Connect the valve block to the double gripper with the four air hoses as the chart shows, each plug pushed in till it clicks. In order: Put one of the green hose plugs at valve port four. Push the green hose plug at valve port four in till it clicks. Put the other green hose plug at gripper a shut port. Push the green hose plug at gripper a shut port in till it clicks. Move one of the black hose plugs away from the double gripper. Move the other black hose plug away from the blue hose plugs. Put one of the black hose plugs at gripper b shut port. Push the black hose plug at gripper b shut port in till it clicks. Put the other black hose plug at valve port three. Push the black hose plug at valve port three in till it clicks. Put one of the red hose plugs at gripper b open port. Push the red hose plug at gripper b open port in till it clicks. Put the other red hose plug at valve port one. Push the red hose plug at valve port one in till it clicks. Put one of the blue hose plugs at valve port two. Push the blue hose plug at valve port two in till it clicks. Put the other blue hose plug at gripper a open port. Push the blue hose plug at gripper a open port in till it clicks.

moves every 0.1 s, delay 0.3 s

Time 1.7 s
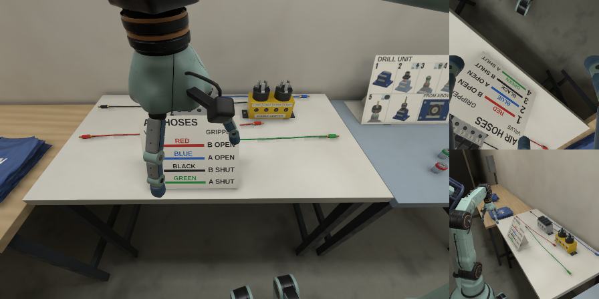C548 R488554300500600499403500477142t500418647i571541647m429541647e557507251

hold
R500498500
R500492500e500492499
R500484500e500484499
R500478500e499479499
R500474500e498480500
R500474500e498480500
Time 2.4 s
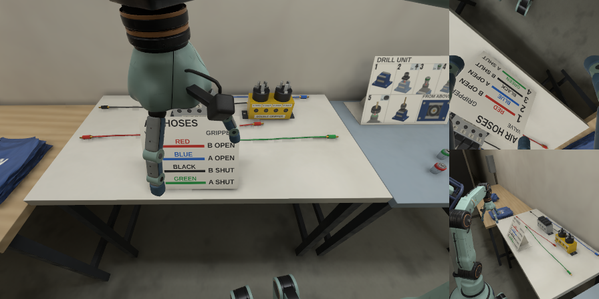C548 R488554300500600499403500477142t500418647i571541647m429541647e557507251

R500478501e499480499
R500479501e499479499
R500479501e500478499
R500480500e500478499
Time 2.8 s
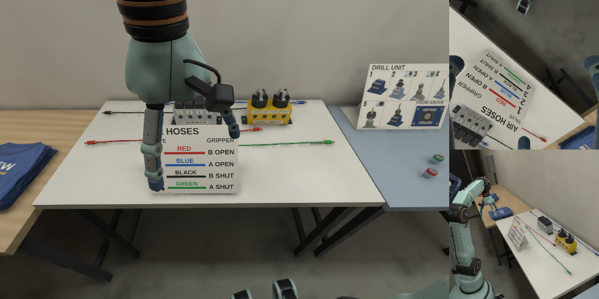C548 R488552301500600499403500476142t500418647i571541647m429541647e556507251

R500480500e500478499
R500481500e500478499
R500485500e501477498
Re501483498
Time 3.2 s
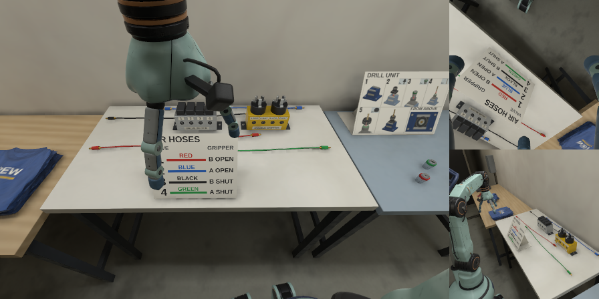C548 R488552301500600499403500477142t500418647i571541647m429541647e556507251

hold
hold
hold
hold
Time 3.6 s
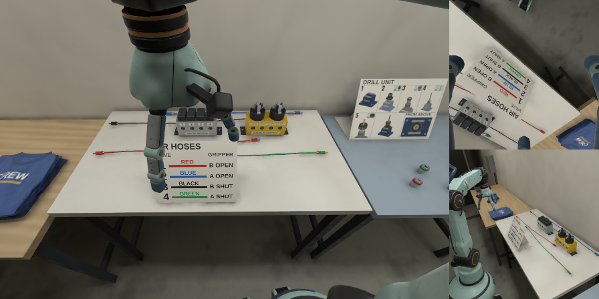C548 R488555301500600499403500477142t500418647i571541647m429541647e556507250

Rt500501500i499499500m501499500
Rt500503500i494497501m506497501
Rt500521506i478488506m522488506
Rt500532507i478488505m522488505
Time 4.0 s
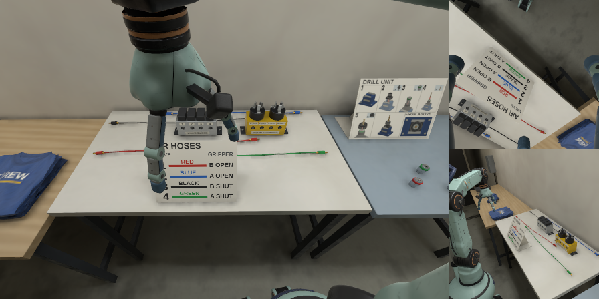C548 R488554302500600499403500477142t500418647i571541647m429541647e556507251

Rt500532506i478487504m522487504
Rt500536500i478487501m522487501
Rt500538492i482489499m518489499
Rt500538487i486492498m514492498
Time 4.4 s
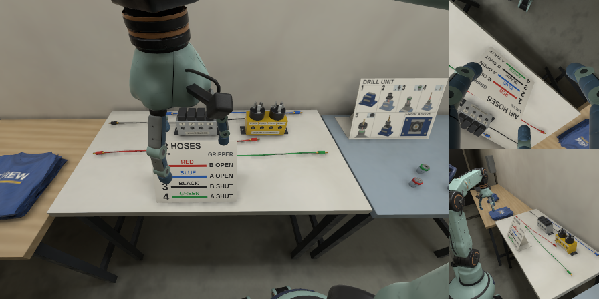C548 R488554302500600499403500477094t500448654i549528652m451528652e556507251

Rt500536482i491494497m509494497
Rt500531477i493496497m507496497
Rt500527474i493496496m507496496
Rt500521476
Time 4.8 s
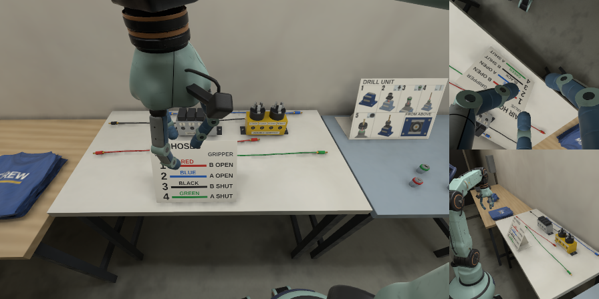C548 R488554302500600499403500477033t500494642i530517651m470517651e556507251

Rt500515481
Rt500508485
B507502500
Rt500500495 B518506500
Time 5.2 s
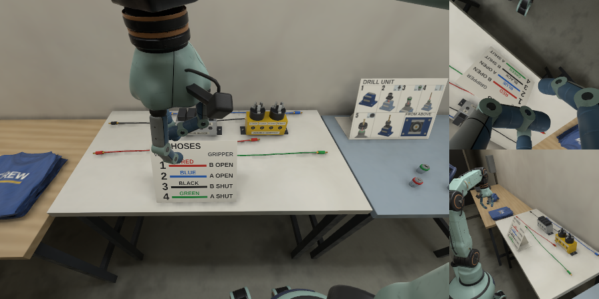C548 R488554302500600499403500477036t500525612i523513647m477513647e556507251

Rt500499496 B531511500
Rt500499496 B543515500
B552519500
B557520500
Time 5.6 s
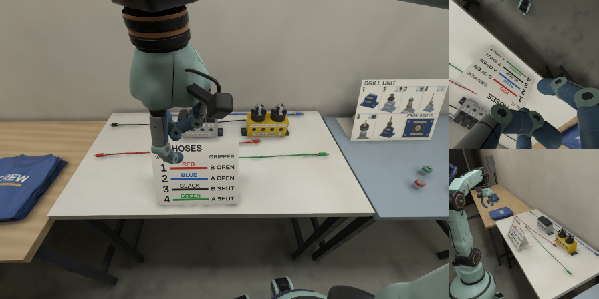C548 R488554302500600500403500476038t500528602i523513647m477513647e555507252

B559521500
Rt500500501 B557520500
B553518499
B545516499
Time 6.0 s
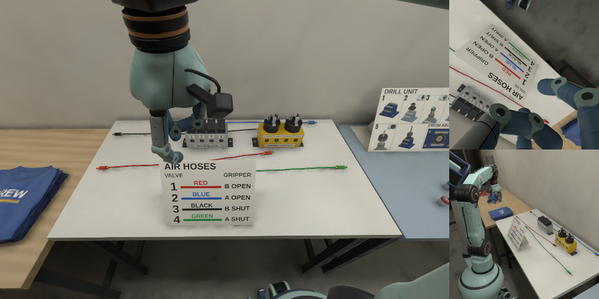C548 R488554302500600499403500477038t500528599i523513647m477513647e556507251

Rt500500502 B535512500
Rt500501502 B523508500
B511504500
R502499497
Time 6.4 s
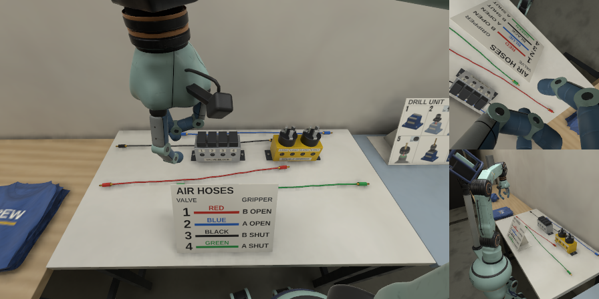C548 R488554301500600499403500477038t500528600i523513647m477513647e556507250

hold
hold
hold
hold
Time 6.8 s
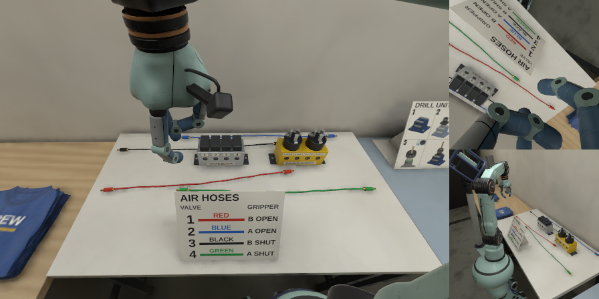C548 R488554302500600499403500477038t500529602i523513647m477513647e556507251

hold
hold
R499507504
R497516510
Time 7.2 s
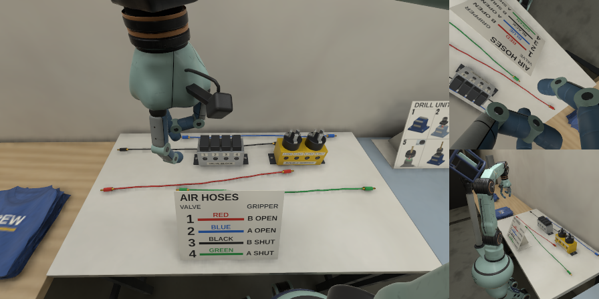C548 R488554302500600499403500477038t500529602i523513647m477513647e556507251

R495525515500501501500
R493531518500502503500
R493537522499503505500
R492541524499503505500
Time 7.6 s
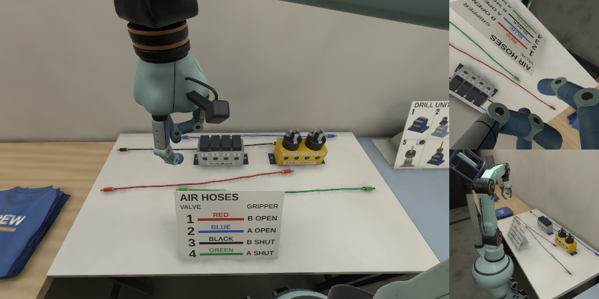C548 R487561305500600499403500477038t500529602i523513647m477513647e554507252

R492542525500503505500
R492543525500503505500
R492543525500503505500
R492543525500503506500
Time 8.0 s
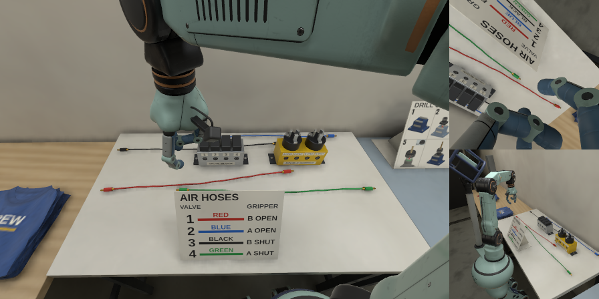C548 R483578315493600497402493481038t500529602i523513647m477513647e549508257

R491543525500503506500
R491542525500503505500
R491542526501503505500
R491543527501504506500
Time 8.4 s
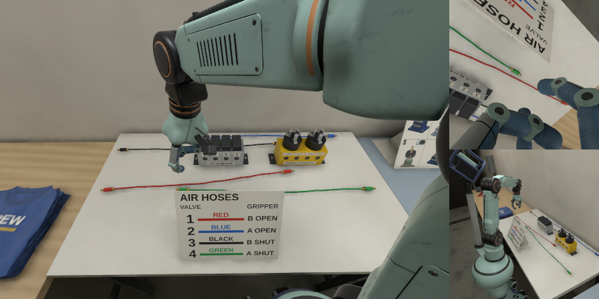C548 R479597326485599497402485486038t500529602i523513647m477513647e542510265

R491543526500504506500
R491544524500503505500
R491546518501503505500
R491548512501503506500
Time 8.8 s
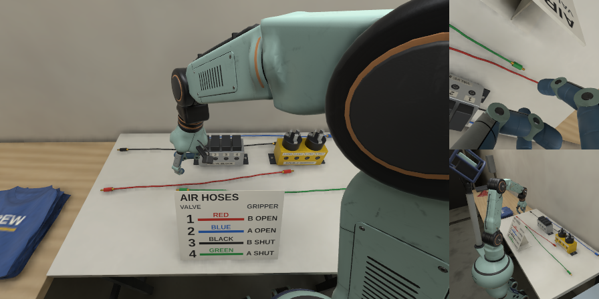C548 R474615337478597497403477491038t500529602i523513647m477513647e535516277

R492548506501503506500
R492545504501503505500
R493538502500503504500
R495531502500502503500
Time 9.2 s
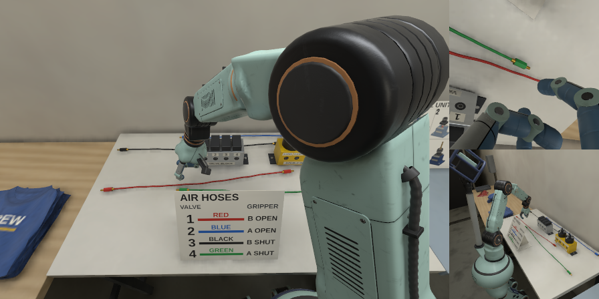C548 R470635343470595498405470495038t500529602i523513647m477513647e529523288

R496522501501501502500
R497516500
R498508500
hold
